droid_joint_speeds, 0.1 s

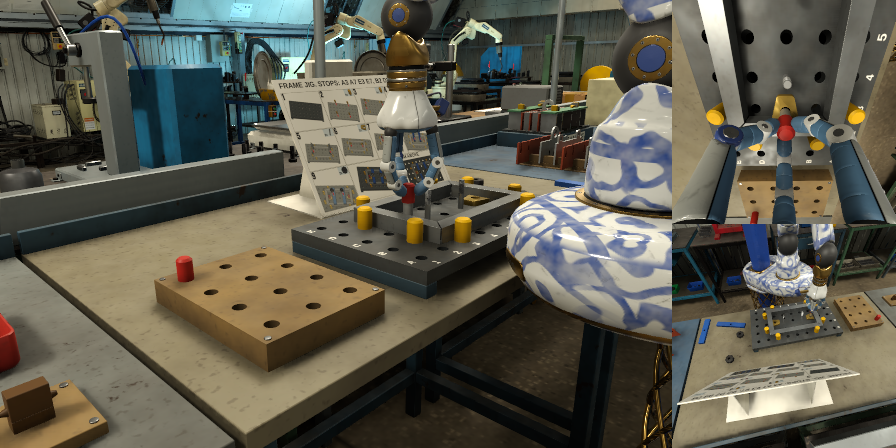R joints 47 16 15 132 -9 34 -130, 332 -183 107, -2 0 -100, -26 97 0, 14, tips 0 -14 146, 15 9 146, -11 7 146. Torso joints 594. Base. Camera 432 638 298, 2 -96 -29, -100 -1 -2

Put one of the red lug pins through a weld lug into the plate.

[-0.01, 0.03, -0.01, 0.01, -0.02, -0.04, 0.02, 1.00, 0.000, 0.000, 0.000, 0.000, 0.000, 0.000, 0.000, 0.000, 0.000, 0.000, 0.000, 0.000, 0.00]
